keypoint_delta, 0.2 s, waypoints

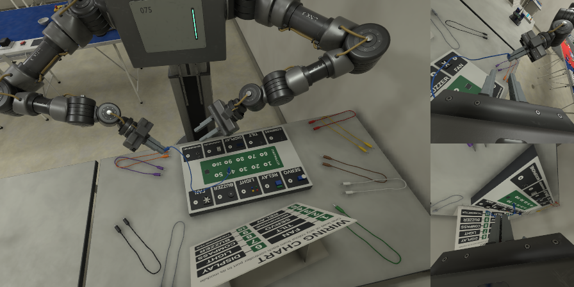R -237 662 440, 72 64 -27, 34 1 94, 2. L -87 596 454, -83 51 -24, -46 -36 81, 27. Base. Camera 831, -5 82 57, 100 6 0

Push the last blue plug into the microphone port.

R500500500502500504499500496 L455527504487464493484474497 B500500500
